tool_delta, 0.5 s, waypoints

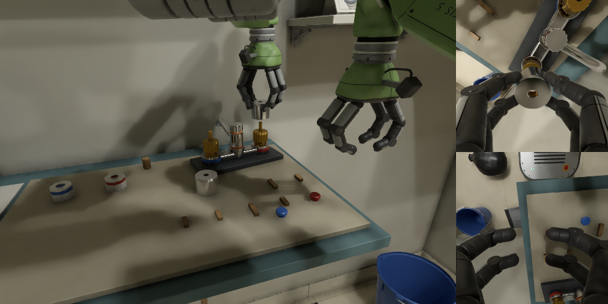R 223 199 447, 0 100 0, -97 0 -24, 35, tips 19 -26 131, 18 25 131, -18 24 130, -18 -25 131. L 79 176 695, 0 100 0, -81 0 59, 27, tips 19 22 146, 18 -21 146, -18 -23 146, -18 24 146. Base. Camera 336, -1 41 91, 100 3 0

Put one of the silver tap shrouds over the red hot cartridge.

R500500500500500500501t500500500i500500500m500499500r500500500 L499499526500500500484t499494498i502509497m502513496r502486496 B500500500
